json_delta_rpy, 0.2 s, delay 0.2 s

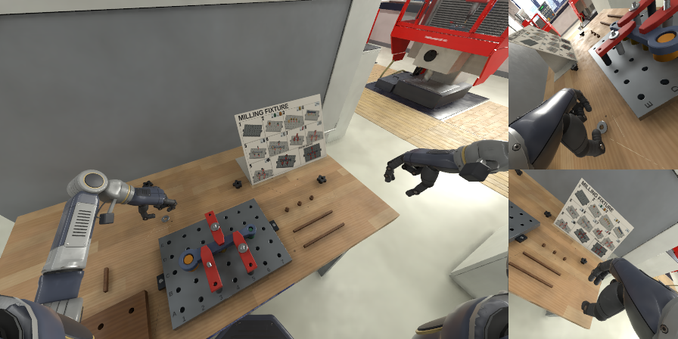R 434 -397 1093, 0 0 -100, 90 44 0, 41, tips 15 19 124, 24 74 125, 7 75 126, -10 40 66, -21 39 60. L 461 327 895, -1 -1 -100, -45 89 0, 23, tips 17 -20 106, 17 -73 108, 6 -44 74, -10 -40 66, -21 -39 59. Base. Head 0 46. Camera 114 0 1481, 70 0 -72, 0 -100 0

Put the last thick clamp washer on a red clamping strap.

{"right": {"grip": 0.43}, "left": {"position": {"x": 0.3, "y": 0.2, "z": -0.8}, "rotation": {"roll": -0.1, "pitch": 0.1, "yaw": 0.2}, "grip": 0.25}}
